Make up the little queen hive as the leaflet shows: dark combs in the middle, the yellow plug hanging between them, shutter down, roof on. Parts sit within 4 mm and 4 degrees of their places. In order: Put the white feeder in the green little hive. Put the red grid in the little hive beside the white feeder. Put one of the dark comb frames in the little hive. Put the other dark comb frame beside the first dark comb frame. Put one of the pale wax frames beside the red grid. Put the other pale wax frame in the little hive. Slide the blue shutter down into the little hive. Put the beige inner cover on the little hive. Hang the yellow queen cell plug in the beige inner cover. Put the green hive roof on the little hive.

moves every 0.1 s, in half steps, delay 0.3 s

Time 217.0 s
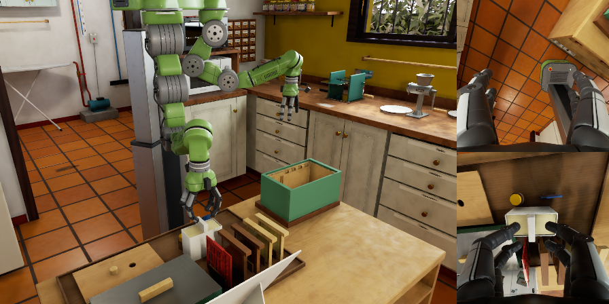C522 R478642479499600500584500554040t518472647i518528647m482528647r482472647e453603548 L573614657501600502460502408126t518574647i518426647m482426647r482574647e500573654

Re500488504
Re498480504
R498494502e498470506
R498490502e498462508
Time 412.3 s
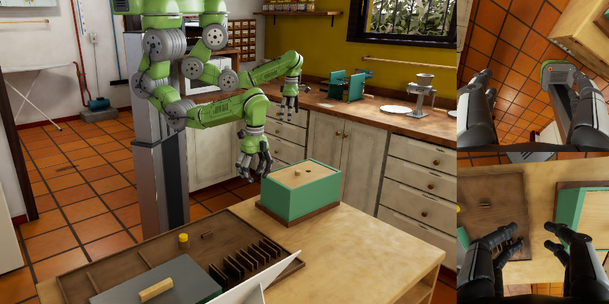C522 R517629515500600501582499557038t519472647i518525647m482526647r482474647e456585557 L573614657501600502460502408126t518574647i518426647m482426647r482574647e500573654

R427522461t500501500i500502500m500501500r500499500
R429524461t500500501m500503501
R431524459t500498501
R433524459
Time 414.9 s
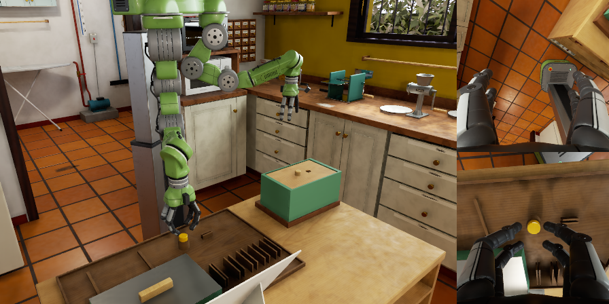C522 R462657484500600500582500557034t519475647i518525646m482525647r482475646e448598561 L573614657501600502460502408126t518574647i518426647m482426647r482574647e501573654

R498502502t500501500i500499500m500499500
R498504502t500505500i500496500m500495500r500504500
R498508502
R500510502t500501500i500499500m500498500r500501500
R500516502t500506498i500491498m500491497r500509498
R498520500t500501500i500498500m500499500r500502500
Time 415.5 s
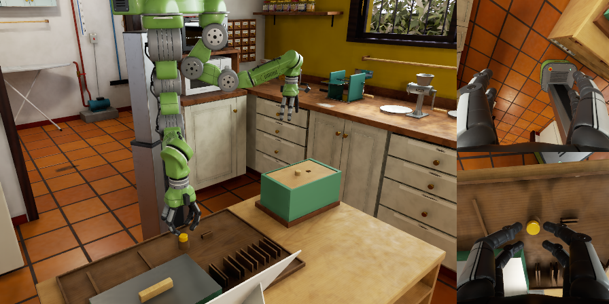C522 R462658485500600500582500557029t519478647i518523646m482522647r482477646e448598561 L573614657501600502460502408126t518574647i518426647m482426647r482574647e501573654

R498522502t500503499i500496499m500496499r500504499
R500520502t500498501i500502501m500503501r500497501
R498518502r500498501
R498514500m500503501
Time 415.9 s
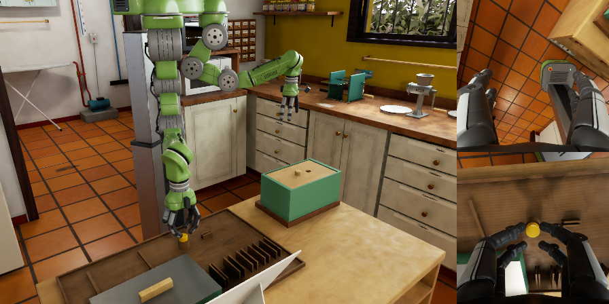C522 R462661485500600500582500557020t519482646i518518646m482517646r482482646e448599561 L573614657501600502460502408126t518574647i518426647m482426647r482574647e501573654

R498510500
R498508500
hold
R498500502
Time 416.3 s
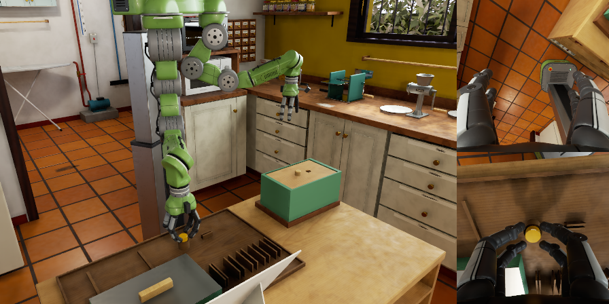C522 R462665485500600500582500557023t519481647i518519646m482519646r482480646e448600561 L573614657501600502460502408126t518574647i518426647m482426647r482574647e501573654

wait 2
Rt500503500i500498500m500497500r500503500
Rt500505500i500495500m500495500r500505500
Rt500505500r500505500
Rt500505500i500495500m500495500r500505500
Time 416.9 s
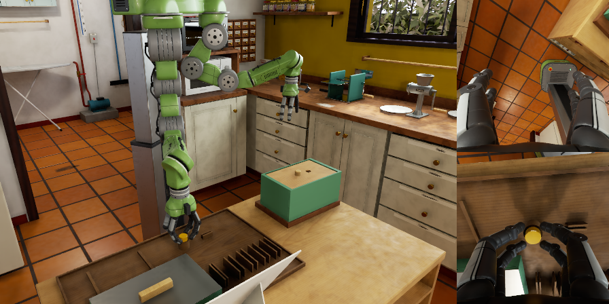C522 R462666485500600500582500557022t519481647i518519646m482519647r482481647e448600561 L573614657501600502460502408126t518574647i518426647m482426647r482574647e501573654

Rt500505500i500495500m500495500r500505500
Rt500505500i500495500m500495500r500505500
Rt500505500i500495500m500495500r500505500
Rt500505500i500495500m500495500r500505500
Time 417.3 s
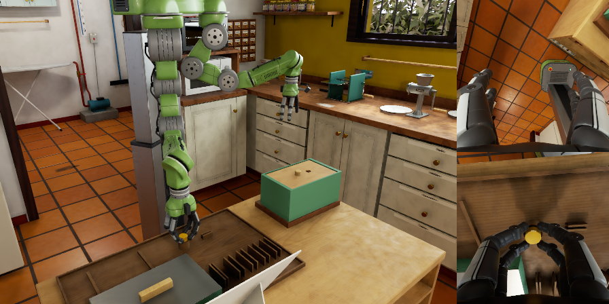C522 R462666485500600500582500557009t519488647i518513647m482513647r482487647e448600561 L573614657501600502460502408126t518574647i518426647m482426647r482574647e501573654

Rt500505500i500495500m500495500r500506500
Ri500494500m500494500
Rt500505498i500493497m500493497r500507497
Rt500509496i500487494m500487494r500513494
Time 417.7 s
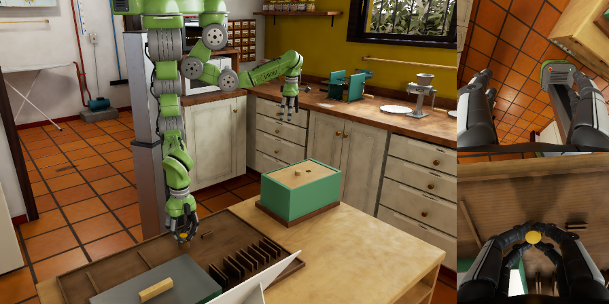C522 R462666485500600500582500557001t519493647i518509647m482509647r482491647e448600561 L573614657501600502460502408126t518574647i518426647m482426647r482574647e501573654

Rt499510496i500487494m500487494r500513494
hold
hold
R500496500
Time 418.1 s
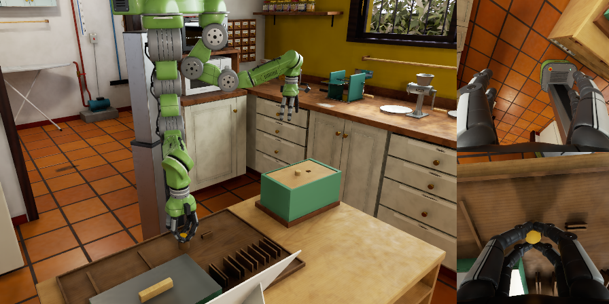C522 R462666485500600500582500557000t519495647i518507647m482507647r482494647e448600561 L573614657501600502460502408126t518574647i518426647m482426647r482574647e501573654

R500492500
R500490502
R498488502
R498484500
R498478498
